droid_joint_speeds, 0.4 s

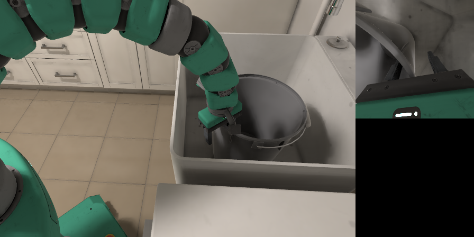R joints 47 14 -24 19 43 18 -113, 605 -217 749, 12 -3 -99, -97 20 -12, 66. Torso joints 175. Camera 222 -470 1317, 44 50 -75, 75 -66 -1

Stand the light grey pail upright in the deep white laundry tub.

[-0.02, -0.09, 0.06, -0.01, -0.05, 0.10, -0.01, 0.04, 0.000]
